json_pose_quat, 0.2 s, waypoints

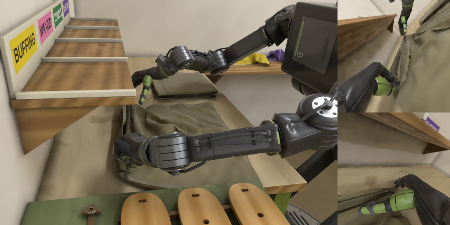R 624 -187 64, 35 14 -93, 71 -68 16, 96, tips 74 -12 108, 21 104 125, 8 96 127, -12 106 122, -28 104 102. L 676 164 32, 26 -30 -92, -33 86 -38, 0, tips 15 -46 123, 26 -50 126, 6 -51 126, -10 -43 56, -22 -42 51. Base. Camera 719 757 477, -20 -87 -44, -98 20 5
{"right": {"position": [0.624, -0.187, 0.064], "rotation": [0.007, 0.897, 0.397, 0.192], "gripper": 0.096, "thumb": [0.074, -0.012, 0.108], "index": [0.021, 0.104, 0.125], "middle": [0.008, 0.096, 0.127], "ring": [-0.012, 0.106, 0.122], "little": [-0.028, 0.104, 0.102]}, "left": {"position": [0.676, 0.164, 0.032], "rotation": [0.102, -0.193, 0.960, -0.176], "gripper": 0.000, "thumb": [0.015, -0.046, 0.123], "index": [0.026, -0.050, 0.126], "middle": [0.006, -0.051, 0.126], "ring": [-0.010, -0.043, 0.056], "little": [-0.022, -0.042, 0.051]}, "base": [0.000, 0.000, 0.000]}

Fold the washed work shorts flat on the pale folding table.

{"right": {"position": [0.624, -0.207, 0.065], "rotation": [0.015, 0.900, 0.392, 0.190], "gripper": 0.095, "thumb": [0.074, -0.012, 0.109], "index": [0.021, 0.105, 0.124], "middle": [0.004, 0.107, 0.126], "little": [-0.027, 0.105, 0.102]}, "left": {"position": [0.677, 0.171, 0.031], "rotation": [0.104, -0.199, 0.959, -0.173], "thumb": [0.021, -0.081, 0.102], "index": [0.017, -0.029, 0.115], "middle": [0.004, -0.030, 0.113]}}
